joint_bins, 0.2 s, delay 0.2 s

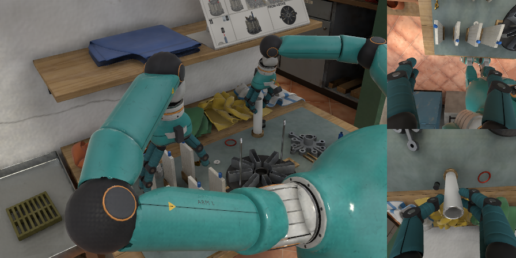R joints 116 61 -75 90 90 -86 -35, 606 -166 133, 21 0 -98, 0 100 0, 26, tips 0 -22 146, 12 22 147, -12 21 147. L joints 68 122 -7 128 -46 99 -43, 301 320 263, 0 0 -100, 0 -100 0, 126, tips 0 75 145, 12 -74 147, -12 -74 147. Torso joints 383. Base. Camera -257 574 753, 74 -41 -53, -51 -86 -6

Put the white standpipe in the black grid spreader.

128 128 128 128 128 128 128 16 128 135 125 128 123 126 128 123 126 128 128 128 128 128 128 128 255 128 128 128 128 128 128 128 128 128 128 128 128 128
